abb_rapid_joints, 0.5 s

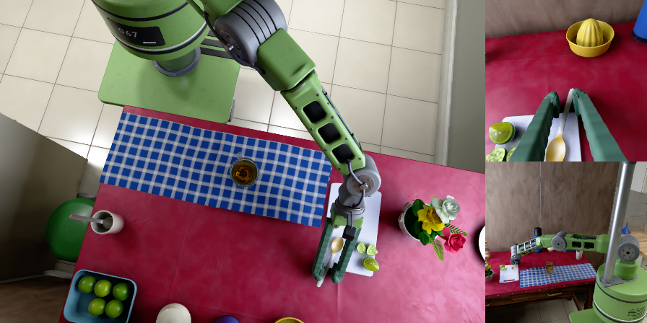R joints -55 90 30 -55 43 88, 734 645 776, 71 4 -71, 6 -100 0, 25. Torso joints 12. Camera 701 407 1735, -23 -5 -97, -20 98 0
MoveAbsJ [-55.2,89.7,30.4,-54.8,42.7,88.0], vmax, fine, tool0;
g_MoveTo 25.1;
Set_torso [12.1];

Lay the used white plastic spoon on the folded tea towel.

g_MoveTo 0.1;
